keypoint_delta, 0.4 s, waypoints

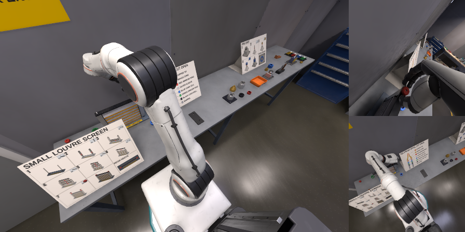R -244 546 604, 0 100 0, 77 0 64, 34, tips 21 39 176, 34 94 178, 9 95 178, -14 58 92, -31 56 82. Base. Head -34 52. Camera 778, 0 79 62, 100 0 0

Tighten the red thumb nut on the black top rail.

R502500498513500483482500518t500500500i500500500m500500500r500499502l501499502 B500500500
